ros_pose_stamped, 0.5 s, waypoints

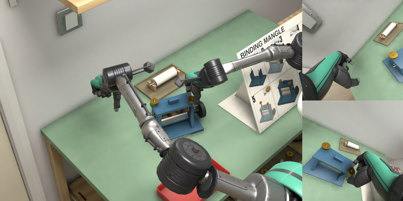R 563 40 955, 0 0 -100, 91 -42 0, 21, tips 15 22 124, 15 72 126, 7 43 74, -10 41 66, -21 39 59. L 684 277 1012, 0 0 -100, -96 29 0, 32, tips 15 -15 124, 15 -79 125, 6 -44 74, -10 -40 66, -22 -39 60. Base. Camera -108 850 1967, 52 -49 -70, -68 -74 1
right_pose: {position: {x: 0.5630, y: 0.0396, z: 0.9546}, orientation: {x: -0.842, y: -0.539, z: 0.001, w: 0.001}}
right_gripper: {position: 0.0211}
right_thumb: {thumb_x: 0.0148, thumb_y: 0.0218, thumb_z: 0.1244}
right_index: {index_x: 0.0150, index_y: 0.0724, index_z: 0.1256}
right_middle: {middle_x: 0.0065, middle_y: 0.0434, middle_z: 0.0744}
right_ring: {ring_x: -0.0099, ring_y: 0.0406, ring_z: 0.0658}
right_little: {little_x: -0.0214, little_y: 0.0388, little_z: 0.0595}
left_pose: {position: {x: 0.6843, y: 0.2765, z: 1.0122}, orientation: {x: 0.595, y: -0.804, z: -0.001, w: 0.001}}
left_gripper: {position: 0.0320}
left_thumb: {thumb_x: 0.0151, thumb_y: -0.0146, thumb_z: 0.1241}
left_index: {index_x: 0.0148, index_y: -0.0795, index_z: 0.1252}
left_middle: {middle_x: 0.0064, middle_y: -0.0436, middle_z: 0.0738}
left_ring: {ring_x: -0.0098, ring_y: -0.0399, ring_z: 0.0664}
left_little: {little_x: -0.0215, little_y: -0.0389, little_z: 0.0600}
base: {forward: 0.0000, left: 0.0000, turn_left: 0.000}

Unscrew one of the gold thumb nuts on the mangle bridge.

right_pose: {position: {x: 0.5631, y: 0.0395, z: 0.9544}, orientation: {x: -0.840, y: -0.542, z: 0.002, w: -0.001}}
right_gripper: {position: 0.0110}
right_thumb: {thumb_x: 0.0149, thumb_y: 0.0286, thumb_z: 0.1244}
right_index: {index_x: 0.0155, index_y: 0.0627, index_z: 0.1250}
right_middle: {middle_x: 0.0064, middle_y: 0.0433, middle_z: 0.0738}
right_little: {little_x: -0.0212, little_y: 0.0387, little_z: 0.0595}
left_pose: {position: {x: 0.6843, y: 0.2764, z: 1.0122}, orientation: {x: 0.597, y: -0.803, z: 0.000, w: 0.000}}
left_gripper: {position: 0.0319}
left_thumb: {thumb_x: 0.0152, thumb_y: -0.0147, thumb_z: 0.1242}
left_index: {index_x: 0.0149, index_y: -0.0786, index_z: 0.1252}
left_middle: {middle_x: 0.0059, middle_y: -0.0434, middle_z: 0.0743}
left_ring: {ring_x: -0.0100, ring_y: -0.0399, ring_z: 0.0658}
left_little: {little_x: -0.0213, little_y: -0.0390, little_z: 0.0600}
base: {forward: 0.0004, left: 0.0001, turn_left: 0.000}
